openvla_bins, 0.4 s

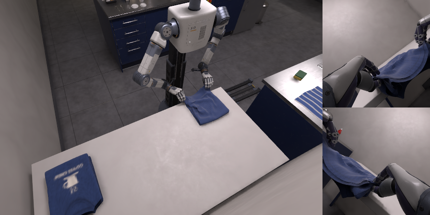R 192 -73 1462, 58 78 23, 49 -11 -87, 2, tips 15 34 126, 21 49 125, 3 52 126, -12 47 122, -28 49 110. L 392 -177 1523, 7 99 7, -6 -7 100, 14, tips 15 -32 124, 21 -60 126, 4 -61 125, -13 -61 122, -28 -62 109. Base. Camera 1183, 0 -59 -81

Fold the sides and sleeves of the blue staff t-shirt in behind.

128 128 128 128 128 128 0 128 128 128 128 128 128 128 128 128 128 128 128 128 128 128 129 129 132 128 129 127 0 128 124 128 128 134 128 128 133 128 128 134 128 128 133 128 128 128 128
